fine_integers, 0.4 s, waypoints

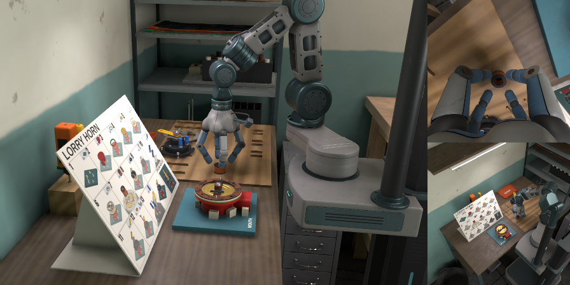R 378 -76 56, 0 0 -100, 97 25 0, 46, tips 0 -33 157, 33 0 157, 0 33 157, -33 0 158. Base. Camera 260 1147 582, 11 -93 -36, -99 -12 2
37804,-7598,5604,-19176,-24883,-11,4633,0,-3262,15735,3289,0,15740,0,3271,15719,-3287,0,15768,0,0,0

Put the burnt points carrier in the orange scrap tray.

37579,-4382,9574,-18240,-25604,-56,3652,0,-2864,15735,2881,0,15740,0,2873,15719,-2872,0,15769,7,2,3
